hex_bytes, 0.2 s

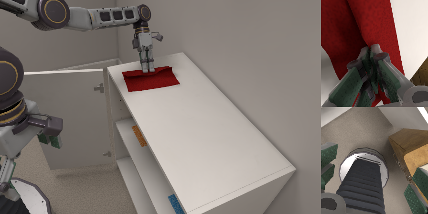R -223 441 287, 0 100 0, -34 0 -94, 112. L -12 645 940, 20 77 -60, 25 -63 -73, 2. Camera 1480, 5 68 73, 100 -7 0

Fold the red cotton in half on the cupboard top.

800800800800800800000800800800800800800F5E
